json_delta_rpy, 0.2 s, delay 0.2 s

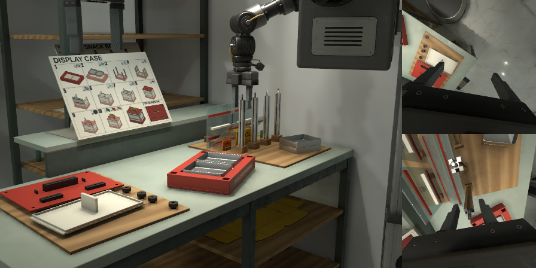R 449 -480 187, 0 0 -100, -94 33 0, 45. L 432 421 427, 0 0 -100, 0 100 0, 110. Base. Camera -50 1121 454, 37 -90 -22, -92 -38 0

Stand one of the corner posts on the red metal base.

{"right": {"position": {"x": -0.5, "y": -0.4, "z": -6.1}}}
